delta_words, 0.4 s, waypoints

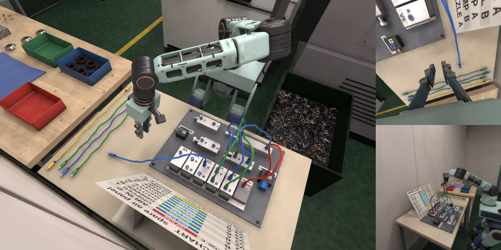R -141 657 430, -15 99 1, -52 -7 -85, 22. Base. Camera 1651, 3 82 57, 100 -4 0

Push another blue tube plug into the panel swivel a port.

R left 118 down 61 near 42 tipaway 13 ccw 8 tipleft 16
